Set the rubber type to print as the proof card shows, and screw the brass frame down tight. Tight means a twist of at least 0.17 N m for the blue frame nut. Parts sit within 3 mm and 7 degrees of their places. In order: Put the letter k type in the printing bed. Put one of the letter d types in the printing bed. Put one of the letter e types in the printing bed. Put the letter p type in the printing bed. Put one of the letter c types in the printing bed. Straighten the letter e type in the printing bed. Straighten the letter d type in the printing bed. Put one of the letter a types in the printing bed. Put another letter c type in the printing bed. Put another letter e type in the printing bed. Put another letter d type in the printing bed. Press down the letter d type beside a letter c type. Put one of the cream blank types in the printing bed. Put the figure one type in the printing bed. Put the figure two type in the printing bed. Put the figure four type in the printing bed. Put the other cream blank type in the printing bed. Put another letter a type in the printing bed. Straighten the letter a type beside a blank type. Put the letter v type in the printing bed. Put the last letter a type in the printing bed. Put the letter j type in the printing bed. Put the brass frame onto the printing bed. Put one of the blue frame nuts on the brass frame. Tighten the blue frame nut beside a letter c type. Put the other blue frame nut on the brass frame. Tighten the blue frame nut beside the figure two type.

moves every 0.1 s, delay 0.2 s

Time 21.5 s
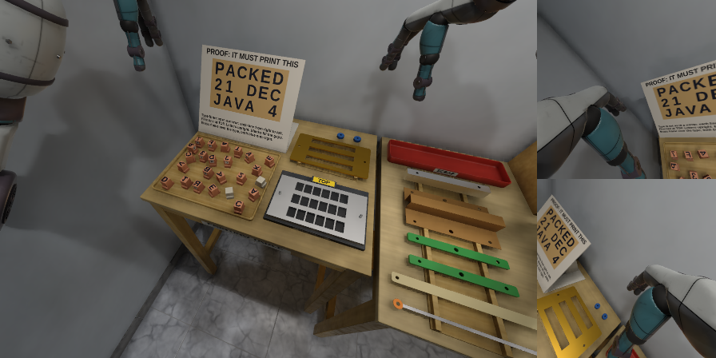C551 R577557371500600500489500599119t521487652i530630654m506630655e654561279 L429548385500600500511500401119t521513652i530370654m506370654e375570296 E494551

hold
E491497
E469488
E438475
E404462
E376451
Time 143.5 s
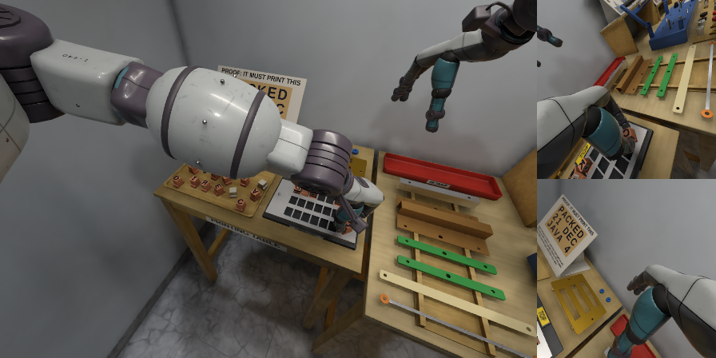C546 R585559365500600500495500600119t521486652i530630654m506630655e657563269 L548610319500600500411500455007t521463653i524426655m508446593e415523324 E497546

Li502513496m500500496
Lm500500496
Lm500500496
hold
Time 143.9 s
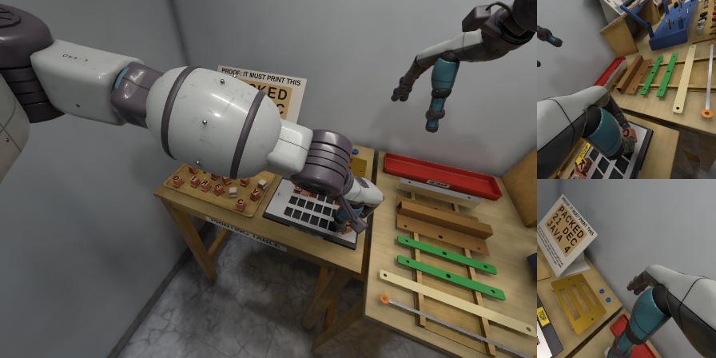C546 R585559365500600500495500600119t521486652i530630654m506630655e657563269 L548610319500600500411500455005t521462653i524427655m508446587e415523324 E497546

Lt502487497m500500496
L500499500
L500496500m500499497
L500491499
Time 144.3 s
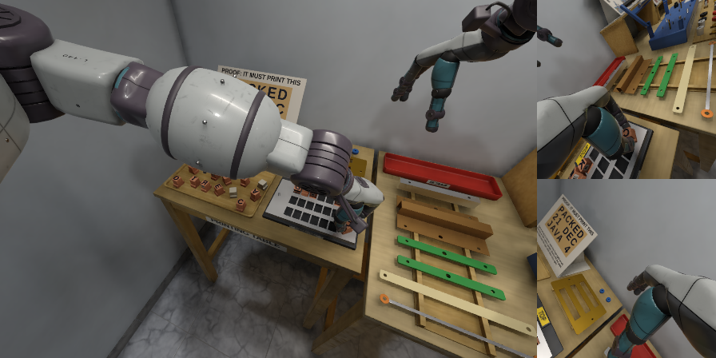C546 R585559365500600500495500600119t521486652i530630654m506630655e657563269 L548610319500600500411500455005t521462653i524427655m509446583e415523324 E497546

L499486499m500499498
L499483501
L498483505500497500500
L497486509500492500500e497490498
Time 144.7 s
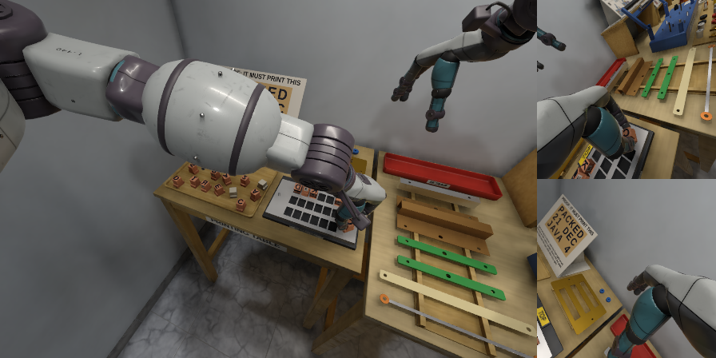C546 R585559365500600500495500600119t521486652i530630654m506630655e657563269 L548607319500600500410500455005t521462653i524427655m509445580e414521323 E497546

L495491513499488500500
L493496518500485500500
L491500520500482500500
L491500522500481500500e500501500
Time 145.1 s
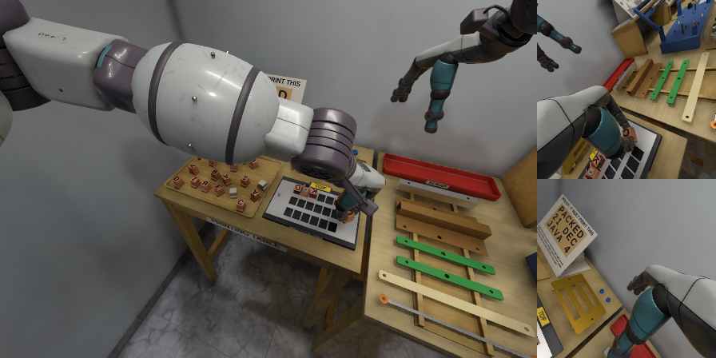C546 R585560365500600500495500600119t521486652i530630654m506630655e657563268 L547602323500600500416500447006t521462653i524427655m509445579e413518323 E497546

L491500522500481500500
L491500521501481501500
L491500521501481501500t503487496m500499500e505500502
L492500521501481500500
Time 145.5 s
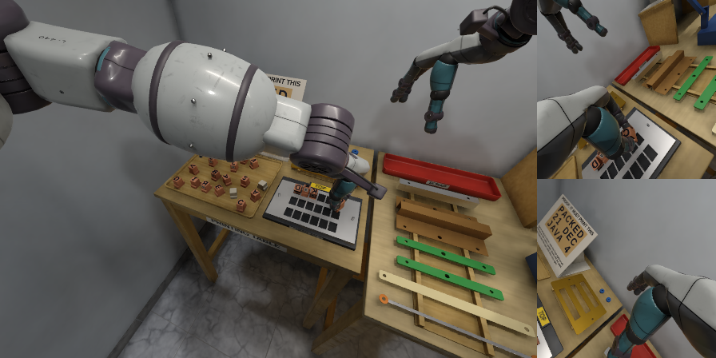C546 R585560365500600500495500600119t521486652i530630654m506630655e657563268 L543602332501600499433500426006t521462653i524427655m509445579e412520322 E497546

L493501520501482500500
L494503518500484501500e508500503
L495505514500488501500
L497507509501492501500
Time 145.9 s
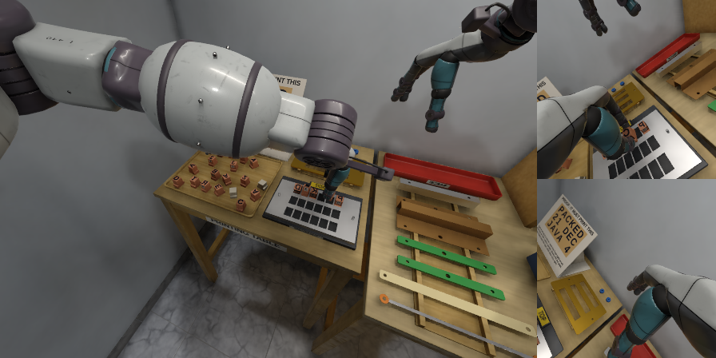C546 R585559365500600500495500600119t521486652i530630654m506630655e657563269 L539601340501600499456500410006t522461653i524427655m509444579e414520323 E497546

L499507505501496500500
L500506502
hold
hold
